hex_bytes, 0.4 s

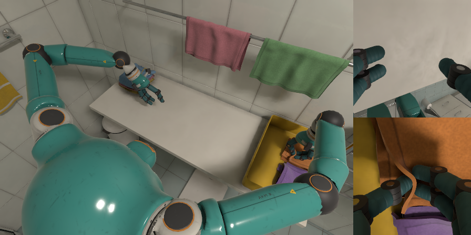R 480 769 392, -2 100 2, 83 3 -56, 0, tips 0 -8 143, 12 8 146, -12 9 145. L -112 691 634, 53 83 -19, 70 -55 -45, 59, tips 0 39 145, 12 -38 147, -12 -37 147. Base. Camera 1667, -2 79 61, 100 2 0

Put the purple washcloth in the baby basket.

8217EA7C2800800800FFF80080E8068007F67EF8007F37FC800800800800800800862800800800800800800800800800800800800
